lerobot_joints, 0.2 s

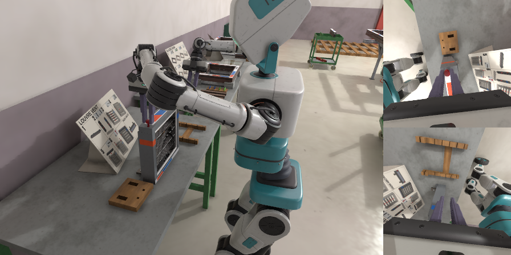R joints 129 68 -122 96 -50 81 -67, 441 -293 281, 1 48 -88, -100 1 0, 20. L joints 118 31 -101 90 112 -93 -33, 477 142 313, 3 0 -100, 100 -1 3, 18. Torso joints 349. Base. Camera 47 966 772, 26 -84 -47, -95 -30 2
{"right_j1.pos": 128.6, "right_j2.pos": 68.2, "right_j3.pos": -121.8, "right_j4.pos": 96.1, "right_j5.pos": -50.1, "right_j6.pos": 81.1, "right_j7.pos": -66.5, "right_grip.pos": 16, "left_j1.pos": 118.2, "left_j2.pos": 31.1, "left_j3.pos": -100.7, "left_j4.pos": 90.3, "left_j5.pos": 112.5, "left_j6.pos": -93.4, "left_j7.pos": -32.8, "left_grip.pos": 14, "t1.pos": 349.1, "forward.pos": 0.0, "left.pos": 0.0, "turn_left.pos": 0.0}

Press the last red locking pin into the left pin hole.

{"right_j1.pos": 128.6, "right_j2.pos": 68.1, "right_j3.pos": -121.8, "right_j4.pos": 96.0, "right_j5.pos": -50.1, "right_j6.pos": 81.1, "right_j7.pos": -66.6, "right_grip.pos": 16, "left_j1.pos": 117.7, "left_j2.pos": 31.2, "left_j3.pos": -100.9, "left_j4.pos": 90.6, "left_j5.pos": 112.1, "left_j6.pos": -92.9, "left_j7.pos": -32.6, "left_grip.pos": 0, "t1.pos": 349.0, "forward.pos": 0.1, "left.pos": 0.0, "turn_left.pos": 0.0}
